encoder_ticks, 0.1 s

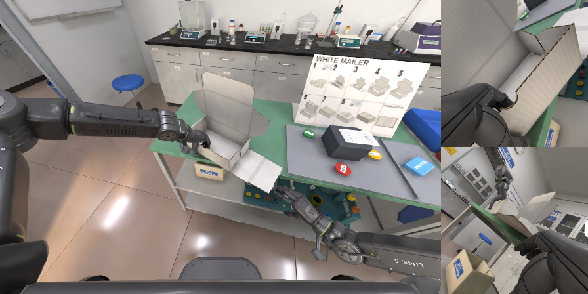R joints 51 83 -118 121 -108 -47 157, 342 -228 728, 55 46 -70, 54 44 72, 81, tips 13 -10 103, 18 88 105, 3 90 105, -11 90 102, -23 85 87. L joints 106 39 -123 109 75 -31 32, 516 73 824, 0 0 -100, -67 74 0, 28, tips 12 -19 104, 17 -60 105, 3 -60 105, -10 -61 102, -23 -62 91. Torso joints 607. Base. Head 0 48. Camera 131 -1 1275, 67 0 -75, 0 -100 0
2628,2995,703,3423,815,1518,3836,81,13,-10,103,18,88,105,3,90,105,-11,90,102,-23,85,87,3253,2488,653,3283,2896,1699,2411,28,12,-19,104,17,-60,105,3,-60,105,-10,-61,102,-23,-62,91,607,0,0,2048,2047,2595

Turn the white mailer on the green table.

2628,2995,703,3423,815,1518,3836,80,13,-11,104,18,89,104,3,90,105,-11,89,102,-23,87,86,3247,2479,661,3280,2857,1680,2476,35,12,-16,104,17,-62,105,3,-62,105,-10,-63,102,-23,-65,91,607,0,0,2048,2046,2595
